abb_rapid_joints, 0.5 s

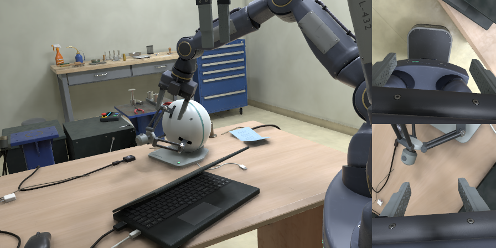R joints 12 39 -3 67 -18 44 79, 656 -392 979, 43 -6 -90, -90 -5 -43, 70. L joints -58 28 -17 65 -7 102 41, 377 -22 1222, 0 0 -100, 0 -100 0, 110. Torso joints 505. Camera 184 670 1262, 35 -89 -27, -94 -34 -8
T_ROB_R: MoveAbsJ [12.2,38.9,-2.8,66.9,-18.4,44.2,79.0], vmax, fine, tool0;
T_ROB_R: g_MoveTo 70.3;
T_ROB_L: MoveAbsJ [-57.5,27.7,-16.8,65.0,-7.3,101.7,41.0], vmax, fine, tool0;
T_ROB_L: g_MoveTo 110.0;
Set_torso [505.0];

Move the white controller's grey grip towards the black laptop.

T_ROB_R: MoveAbsJ [7.5,57.9,-11.9,46.9,-18.8,40.0,109.3], vmax, fine, tool0;
T_ROB_R: g_MoveTo 66.3;
T_ROB_L: MoveAbsJ [-57.6,27.6,-16.8,65.1,-7.3,101.8,41.0], vmax, fine, tool0;
